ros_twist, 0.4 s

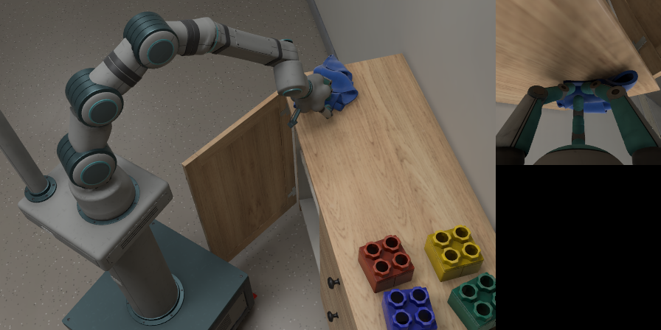R 677 -288 824, 57 -4 -82, 46 84 28, 16, tips 0 -18 179, 15 8 179, -16 9 178. Camera -405 -928 2152, 45 42 -79, 57 -81 -11

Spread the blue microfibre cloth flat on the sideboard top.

twist: {linear: {x: 0.188, y: 0.037, z: 0.001}, angular: {x: 0.01, y: -0.27, z: 0.37}}
gripper: {position: 0.021}
thumb: {thumb_x: 0.000, thumb_y: -0.002, thumb_z: 0.002}
index: {index_x: 0.000, index_y: 0.000, index_z: 0.000}
middle: {middle_x: 0.000, middle_y: 0.000, middle_z: 0.000}
